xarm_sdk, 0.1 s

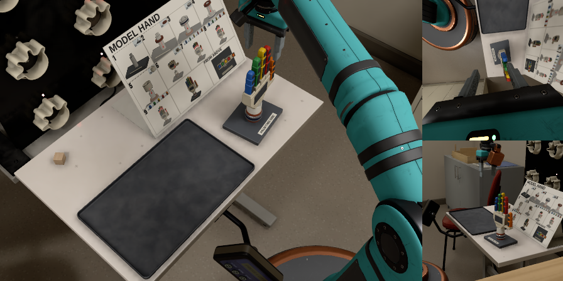R 400 -339 364, 0 0 -100, 99 -13 0, 60. Camera 155 405 1089, 26 -52 -81, -90 -44 -1
arm.set_servo_cartesian([399.5, -338.5, 363.6, -179.7, 0.0, 82.5])
arm.set_gripper_position(466)

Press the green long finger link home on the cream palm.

arm.set_servo_cartesian([402.2, -342.7, 377.4, -179.8, 1.1, 82.5])
arm.set_gripper_position(373)
